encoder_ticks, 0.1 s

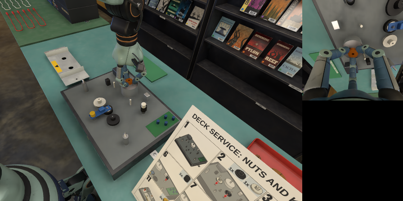R joints -10 6 111 -3 51 -123, 399 66 909, 0 0 -100, -69 72 0, 20, tips 0 -17 145, 17 8 146, -16 10 145. Torso joints 155. Base. Camera 138 -286 1295, 49 45 -75, 72 -69 6
1939,2120,3315,2018,2630,652,20,0,-17,145,17,8,146,-16,10,145,155,0,0,2048

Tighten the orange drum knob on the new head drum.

1940,2123,3311,2019,2633,942,5,0,-13,143,6,5,141,-7,4,141,155,0,0,2048
